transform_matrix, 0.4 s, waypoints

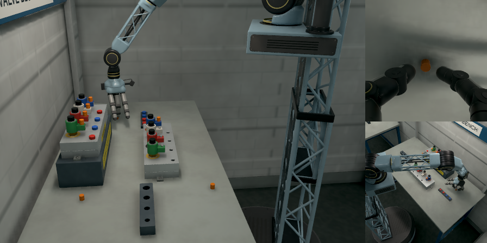R 811 -68 44, -1 2 -100, -56 83 2, 29, tips 0 -27 176, 30 125 157, 0 25 178, -30 124 157. Base. Camera 123 1445 684, 20 -90 -39, -97 -23 1
matrix: -0.825 -0.565 -0.011 0.811 -0.565 0.825 0.016 -0.068 0.001 0.019 -1.000 0.044; gripper: 0.029; thumb: 0.000 -0.027 0.176; index: 0.030 0.125 0.157; middle: 0.000 0.025 0.178; ring: -0.030 0.124 0.157
base: 0.000 0.000 0.000

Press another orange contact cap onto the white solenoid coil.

matrix: -0.825 -0.565 -0.010 0.809 -0.565 0.825 0.016 -0.067 0.000 0.019 -1.000 0.025; gripper: 0.018; thumb: 0.000 -0.021 0.176; middle: 0.000 0.020 0.178
